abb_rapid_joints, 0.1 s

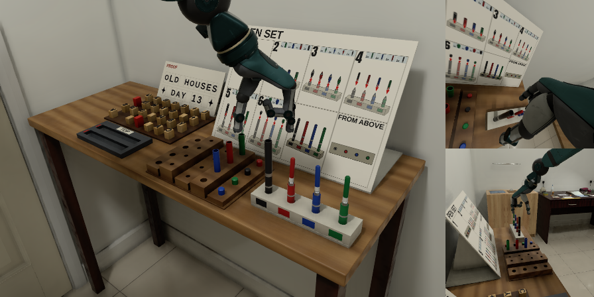R joints 20 33 89 27 2, 653 -199 971, -10 6 -99, 92 -37 -12, 53, tips 15 0 125, 15 92 127, 6 44 75. Torso joints 605. Camera 322 -692 1257, 39 78 -48, 88 -48 -7
MoveAbsJ [20.0,33.3,89.5,26.8,2.3], vmax, fine, tool0;
g_MoveTo 52.8;
Set_thumb [15.2,-0.1,125.1];
Set_index [15.0,91.8,126.9];
Set_middle [6.3,43.5,74.6];
Set_torso [605.0];

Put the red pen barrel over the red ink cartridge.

MoveAbsJ [19.9,31.4,97.2,13.0,0.6], vmax, fine, tool0;
g_MoveTo 43.6;
Set_thumb [15.2,8.4,124.5];
Set_index [15.0,86.6,125.5];
Set_middle [6.3,43.5,74.7];
